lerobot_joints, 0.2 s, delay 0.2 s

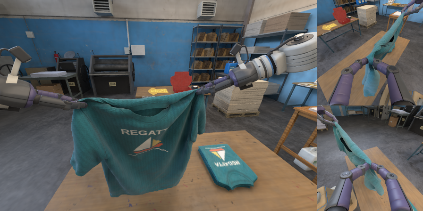R joints 151 64 -118 104 -41 35 -164, 447 -246 688, 51 71 -49, 81 -58 1, 0, tips 0 -8 147, 0 7 148. L joints 148 49 -118 114 -28 19 -145, 440 123 677, 50 -71 -50, -82 -58 -1, 0, tips 0 6 147, 0 -9 148. Torso joints 701. Base. Head -13 24. Camera 103 -22 805, 89 -20 -41, -22 -98 0
{"right_j1.pos": 150.8, "right_j2.pos": 63.8, "right_j3.pos": -118.1, "right_j4.pos": 104.3, "right_j5.pos": -40.7, "right_j6.pos": 35.3, "right_j7.pos": -164.1, "right_grip.pos": 0, "right_thumb_x.pos": 0.0, "right_thumb_y.pos": -8.5, "right_thumb_z.pos": 147.1, "right_index_x.pos": 0.0, "right_index_y.pos": 7.0, "right_index_z.pos": 148.3, "left_j1.pos": 148.4, "left_j2.pos": 49.4, "left_j3.pos": -118.2, "left_j4.pos": 114.2, "left_j5.pos": -28.1, "left_j6.pos": 19.1, "left_j7.pos": -145.1, "left_grip.pos": 0, "left_thumb_x.pos": 0.0, "left_thumb_y.pos": 5.8, "left_thumb_z.pos": 147.0, "left_index_x.pos": 0.0, "left_index_y.pos": -9.3, "left_index_z.pos": 147.7, "t1.pos": 700.8, "forward.pos": 0.0, "left.pos": 0.0, "turn_left.pos": 0.0, "pan.pos": -12.7, "tilt.pos": 23.9}

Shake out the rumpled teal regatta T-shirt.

{"right_j1.pos": 151.8, "right_j2.pos": 45.4, "right_j3.pos": -123.5, "right_j4.pos": 75.2, "right_j5.pos": -37.3, "right_j6.pos": 52.6, "right_j7.pos": -165.3, "right_grip.pos": 0, "right_thumb_x.pos": 0.0, "right_thumb_y.pos": 18.9, "right_thumb_z.pos": 130.7, "right_index_x.pos": 0.0, "right_index_y.pos": -33.4, "right_index_z.pos": 120.7, "left_j1.pos": 149.0, "left_j2.pos": 37.4, "left_j3.pos": -116.9, "left_j4.pos": 85.9, "left_j5.pos": -30.8, "left_j6.pos": 38.3, "left_j7.pos": -149.1, "left_grip.pos": 0, "left_thumb_x.pos": 0.0, "left_thumb_y.pos": -21.4, "left_thumb_z.pos": 130.4, "left_index_x.pos": 0.0, "left_index_y.pos": 29.1, "left_index_z.pos": 122.2, "t1.pos": 699.7, "forward.pos": 0.0, "left.pos": 0.0, "turn_left.pos": 0.0, "pan.pos": -12.7, "tilt.pos": 24.0}
